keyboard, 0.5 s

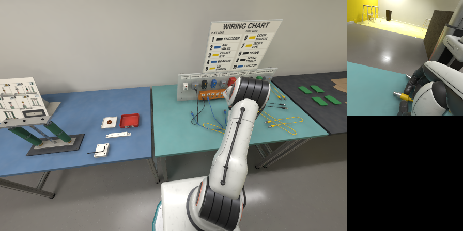R 474 746 497, 37 93 -1, -5 1 -100, 5, tips 25 47 155, 26 86 157, 9 61 105, -14 57 94, -30 56 84. Base. Head -8 49. Camera 1594, 0 75 66, 100 0 0

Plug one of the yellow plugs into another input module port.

> x4 thumb 0 1 0 index 0 -3 0
